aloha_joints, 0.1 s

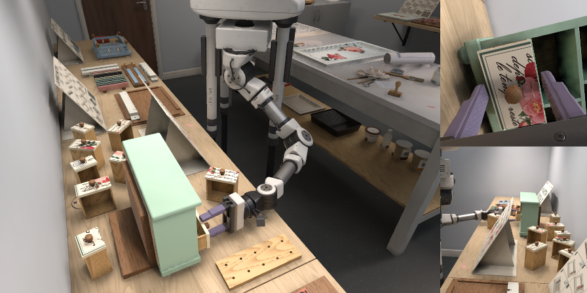R joints -76 52 90 95 45 25 -8, 859 28 70, 73 -68 0, 0 0 100, 65. Torso joints 660. Base. Camera 1406 208 718, -81 -20 -55, -24 97 0
[-1.321, 0.914, 1.565, 1.663, 0.787, 0.437, -0.147, 0.59, 0.660, 0.000, 0.000, 0.000]

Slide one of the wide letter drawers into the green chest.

[-1.341, 0.915, 1.569, 1.671, 0.785, 0.449, -0.147, 0.59, 0.660, 0.000, 0.000, 0.000]
